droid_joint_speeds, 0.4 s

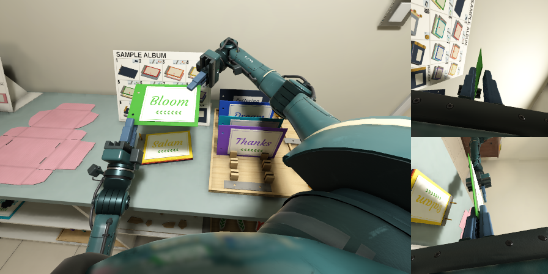R joints 69 46 -47 49 -45 111 -10, 512 -295 234, -23 92 -31, -29 24 93, 3. L joints 12 -3 -35 95 -11 6 -73, 519 -92 180, 72 -57 38, -30 24 92, 15. Torso joints 354. Base. Head -36 44. Camera 96 -48 486, 58 -42 -69, -59 -81 0

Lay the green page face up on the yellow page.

[0.00, 0.00, 0.00, 0.00, 0.00, 0.00, 0.00, 1.00, 0.00, -0.02, 0.01, -0.02, 0.00, 0.03, 0.00, 0.99, 0.000, 0.000, 0.000, 0.000, 0.00, 0.00]
